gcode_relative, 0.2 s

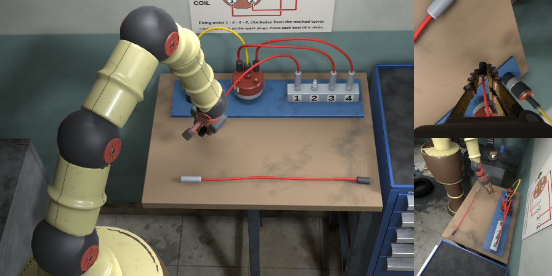R 572 -309 1003, 44 7 -89, 65 66 37, 18. Camera -588 -288 2455, 61 -1 -79, -11 -99 -7

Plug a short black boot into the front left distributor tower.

G91 G1 X17.3 Y-21.6 Z24.0 A-4.3 B-6.0 C2.6 S0.0
